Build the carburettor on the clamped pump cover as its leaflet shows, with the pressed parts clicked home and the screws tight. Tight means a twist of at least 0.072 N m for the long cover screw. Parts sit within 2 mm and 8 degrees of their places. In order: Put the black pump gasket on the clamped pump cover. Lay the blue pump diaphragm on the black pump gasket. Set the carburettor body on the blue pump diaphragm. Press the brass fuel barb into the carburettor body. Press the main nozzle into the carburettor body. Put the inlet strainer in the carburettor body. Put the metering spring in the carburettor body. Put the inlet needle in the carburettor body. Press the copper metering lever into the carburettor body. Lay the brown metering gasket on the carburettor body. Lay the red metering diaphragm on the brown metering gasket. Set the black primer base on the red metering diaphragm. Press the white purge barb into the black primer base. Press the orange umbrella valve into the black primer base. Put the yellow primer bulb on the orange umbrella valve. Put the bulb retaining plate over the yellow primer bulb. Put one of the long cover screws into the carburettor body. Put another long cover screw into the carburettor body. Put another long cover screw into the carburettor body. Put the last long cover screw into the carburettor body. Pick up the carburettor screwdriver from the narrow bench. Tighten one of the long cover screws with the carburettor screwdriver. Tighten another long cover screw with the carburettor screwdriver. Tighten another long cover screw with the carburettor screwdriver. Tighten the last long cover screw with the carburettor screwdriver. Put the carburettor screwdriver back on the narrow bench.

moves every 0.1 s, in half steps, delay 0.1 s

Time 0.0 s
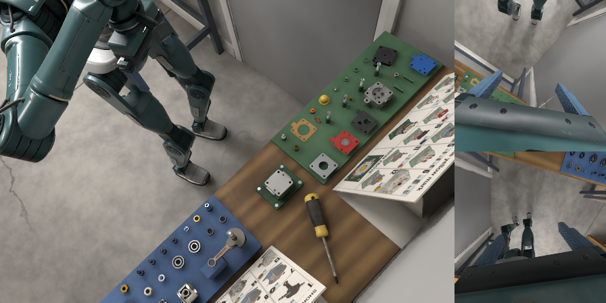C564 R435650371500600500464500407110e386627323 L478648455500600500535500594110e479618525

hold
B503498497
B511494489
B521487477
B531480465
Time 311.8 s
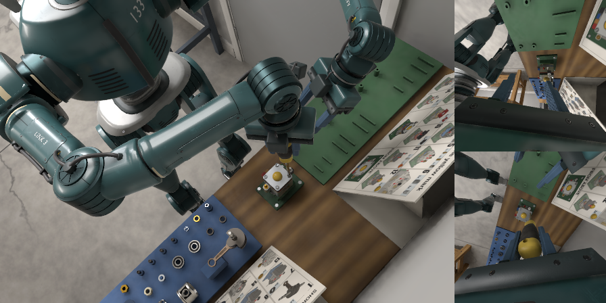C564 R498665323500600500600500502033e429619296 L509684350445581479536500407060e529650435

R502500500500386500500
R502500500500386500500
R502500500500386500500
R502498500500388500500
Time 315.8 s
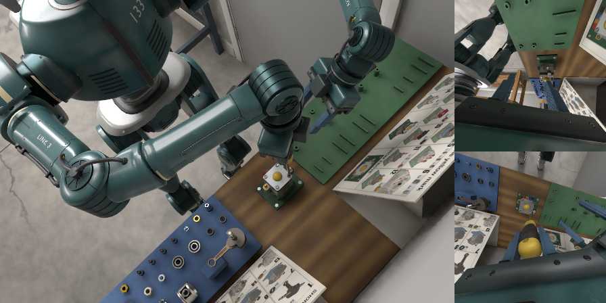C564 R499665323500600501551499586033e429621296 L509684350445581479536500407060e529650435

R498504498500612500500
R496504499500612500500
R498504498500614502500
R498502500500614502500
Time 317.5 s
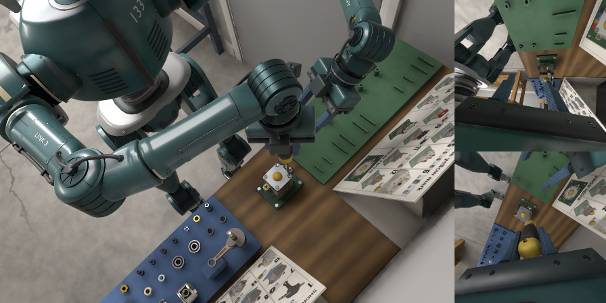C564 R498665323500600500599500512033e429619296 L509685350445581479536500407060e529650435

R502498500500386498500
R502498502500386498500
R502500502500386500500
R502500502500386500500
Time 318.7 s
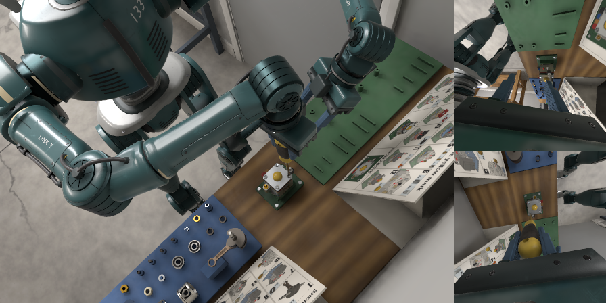C564 R499665324500600500415500553033e430622296 L509685350445581479536500407060e529650435

R498500500500388500500
R498500500500386500500
R498500502500386500500
R498500500500386502500
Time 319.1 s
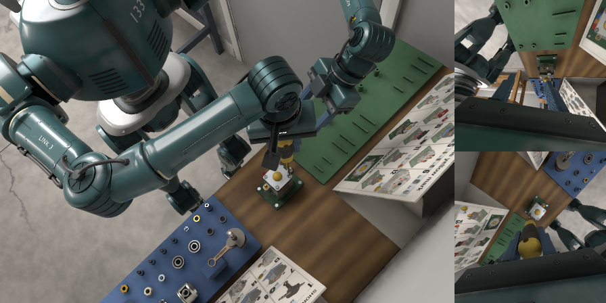C564 R498665324500600500401500484033e430623296 L509685350445581479536500407060e529650435

R498500500500386500500
R498500500500388500500
R498500498500394500500
R500504500500432500500
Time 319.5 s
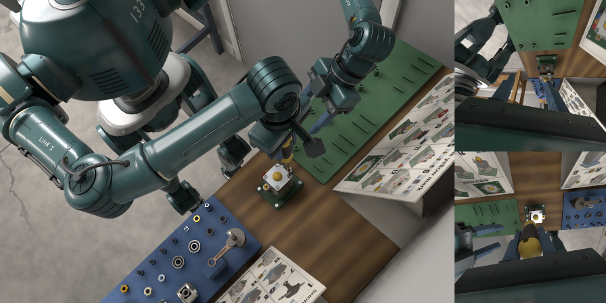C564 R498665324500600500452500412033e430624295 L509685350445581479536500407060e529650435

R500508500500482500500
R500506502500542500500
R500504502500586500500
R502504502500608500500
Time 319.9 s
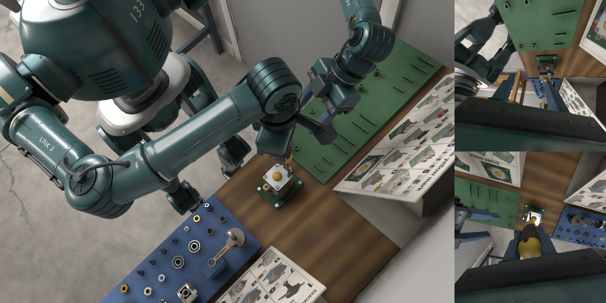C564 R498666324500600499459500409033e430624295 L509684350445581479536500407060e529650435

R502504502500614500500
R502502500500616500500
R502502500500616500500
R502502498500614500500
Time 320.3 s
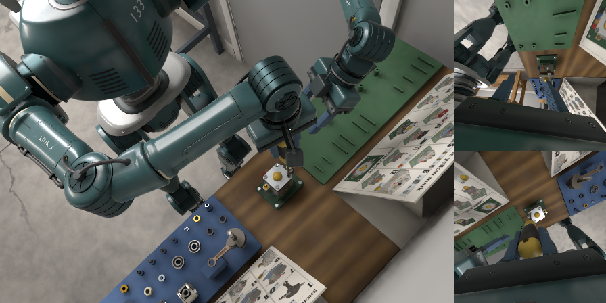C564 R498666325500600499403500475033e430623296 L509685350445581479536500407060e529650435

R502502498500614500500
R502502498500614500500e504506501
R504502498500614500500
R504502498500612500500
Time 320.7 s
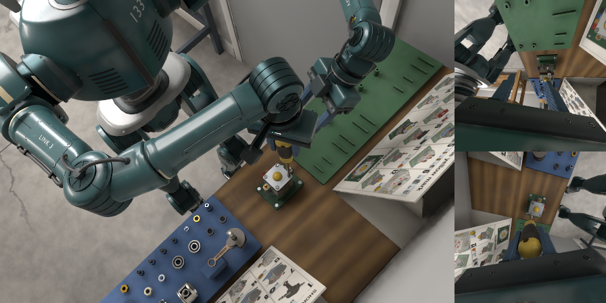C564 R499666324500600500416500554033e430623296 L509684350445581479536500407060e529650435

R502502498500612500500
R502504498500614500500
R500504496500614500500
R500502498500612500500
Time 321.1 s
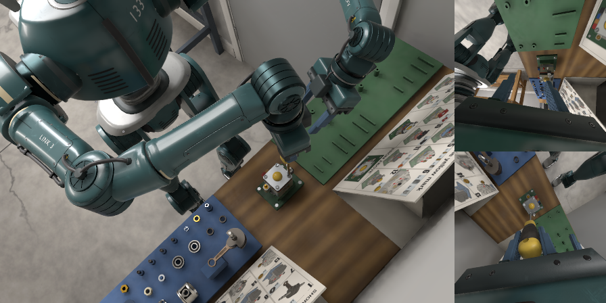C564 R499666324499600501482499598033e430623296 L509685350445581479536500407060e529650435

R498502498498612500500
R498502498498614500500
R498502498500614500500
R498502498500612500500
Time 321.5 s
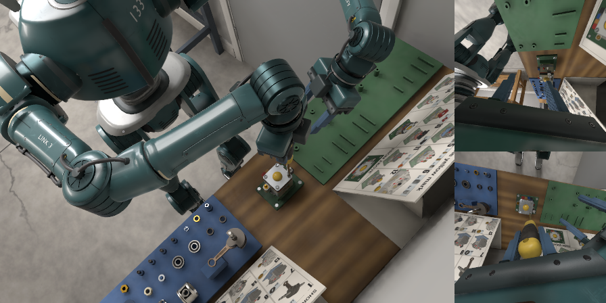C564 R499666323500600500559500580033e430622296 L509685350445581479536500407060e528650435

R498502498500612500500
R498502498500614500500
R498502498500614500500
R498504500500614500500
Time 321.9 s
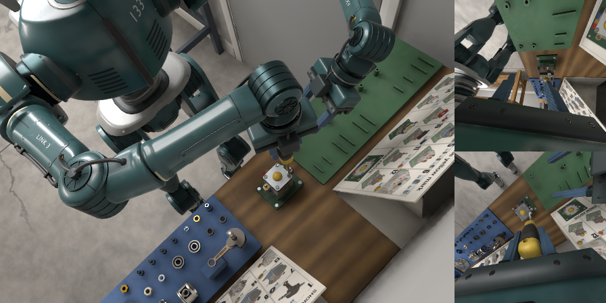C564 R498666323500600501598499522033e429621295 L509685350445581479536500407060e529650435

R498504500500606502500
R500504500500568502500
hold
R500504500498504500500
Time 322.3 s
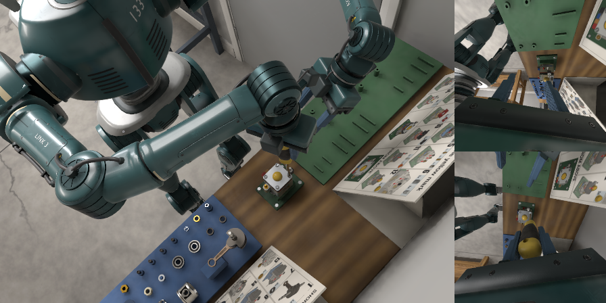C564 R498666323500600501589500454033e429620295 L509685350445581479536500407060e529650435

hold
hold
R500498498
R500494498500492500500
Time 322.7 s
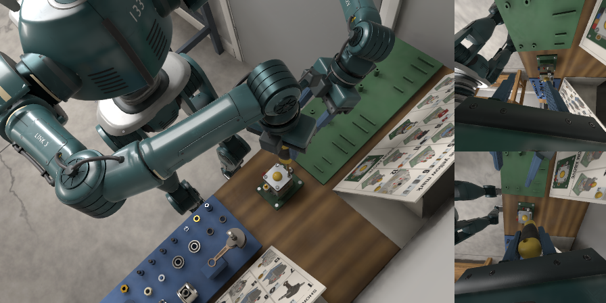C564 R498666323500600500588500452033e429620295 L509685350445581479536500407060e528650435

R500494498500454500500
R502494498500412500500
R504498500500390500500
R504500501500386500500
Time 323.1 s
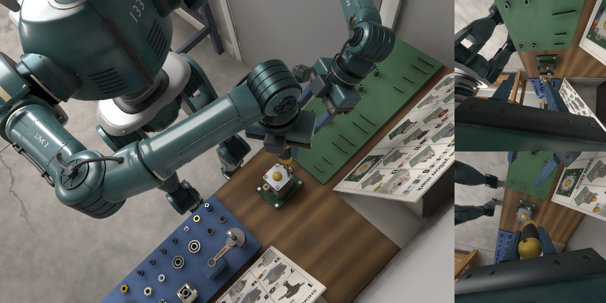C564 R498665323500600500598500482033e429620295 L509685350445581479536500407060e529650435

R502500504500386500500
R502500502500388500500
R502500500500388500500
R504500500500388500500
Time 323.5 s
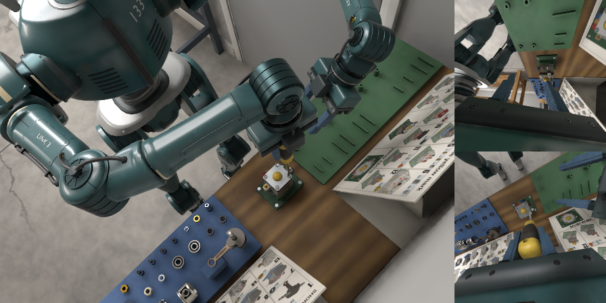C564 R499665323500600500574500567033e430621296 L509685350445581479536500407060e529650435

R502498502500386500500
R500498504500386500500
R500498502500386500500
R500498500500388500500
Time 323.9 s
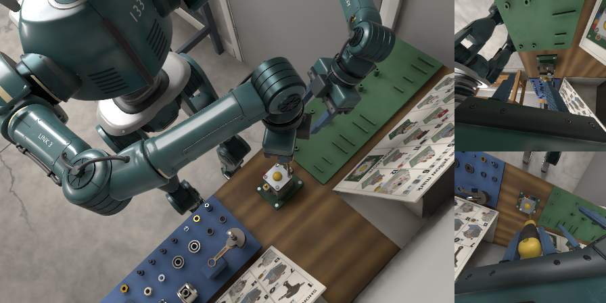C564 R499665324499600500511500599033e430621296 L509685350445581479536500407060e529650435

R500500502502388500500
R498500502502386500500
R498500502500386500500
R498500502500386500500
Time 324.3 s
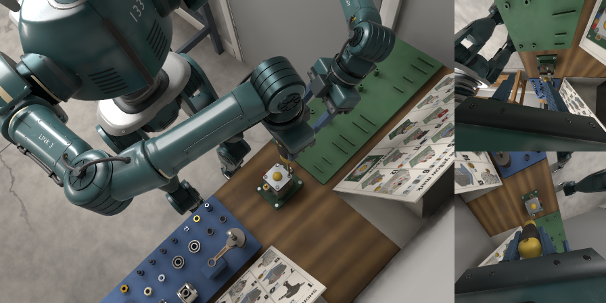C564 R499665324499600500435499576033e430622296 L509685350445581479536500407060e529650435

R498500502500388500500
R496498502500388500500
R496498500500388500500
R498498500500386500500
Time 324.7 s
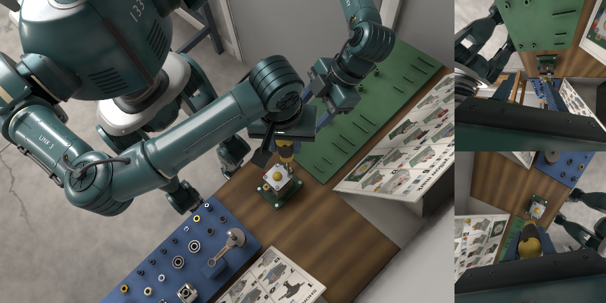C564 R498665325500600500400500495033e430623296 L509685350445581479536500407060e529650435

R500500498500386500500
R500500498500386500500
R498500500500386500500
R496500500500394500500
